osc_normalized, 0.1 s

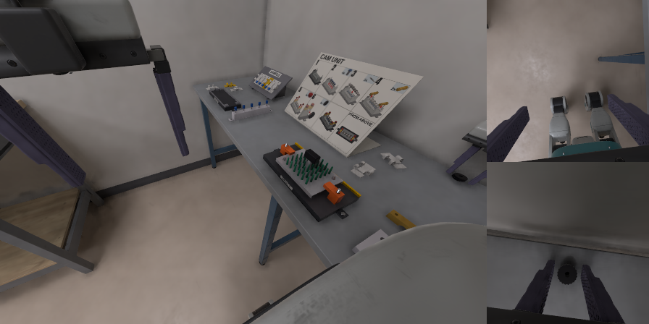R 156 -825 20, 0 -20 -98, -100 0 0, 44. L 371 31 249, 0 0 -100, 0 -100 0, 128. Base. Head -26 43. Camera 145 -36 405, 66 -32 -68, -44 -90 0

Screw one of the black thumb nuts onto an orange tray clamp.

[0.000, -0.001, -0.008, 0.000, 0.000, 0.000, 0.33, 0.000, 0.000, 0.000, 0.000, 0.000, 0.000, -1.00, 0.000, 0.000, 0.000, 0.000, 0.000]
